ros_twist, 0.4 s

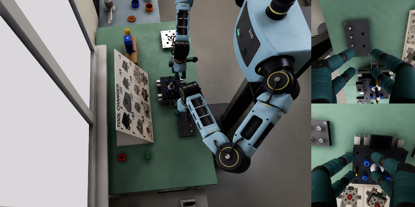R 336 -98 963, 1 2 -100, -10 99 2, 26, tips 19 -21 131, 19 21 131, -19 21 131, -19 -21 131. L 333 145 1017, 0 0 -100, 100 -8 0, 26, tips 19 21 131, 19 -21 131, -19 -21 131, -19 21 131. Base. Camera 482 577 2106, -1 -41 -91, -100 8 -2

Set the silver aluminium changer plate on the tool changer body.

right_twist: {linear: {x: 0.002, y: -0.184, z: 0.019}, angular: {x: 0.00, y: -0.01, z: -0.04}}
right_gripper: {position: 0.026}
right_thumb: {thumb_x: 0.000, thumb_y: 0.000, thumb_z: 0.000}
right_index: {index_x: 0.000, index_y: 0.000, index_z: 0.000}
right_middle: {middle_x: 0.000, middle_y: 0.000, middle_z: 0.000}
right_ring: {ring_x: 0.000, ring_y: 0.000, ring_z: 0.000}
left_twist: {linear: {x: 0.000, y: -0.001, z: 0.000}, angular: {x: 0.00, y: 0.00, z: 0.00}}
left_gripper: {position: 0.026}
left_thumb: {thumb_x: 0.000, thumb_y: 0.000, thumb_z: 0.000}
left_index: {index_x: 0.000, index_y: 0.000, index_z: 0.000}
left_middle: {middle_x: 0.000, middle_y: 0.000, middle_z: 0.000}
left_ring: {ring_x: 0.000, ring_y: 0.000, ring_z: 0.000}
cmd_vel: {linear: {x: 0.000, y: 0.000}, angular: {z: 0.000}}
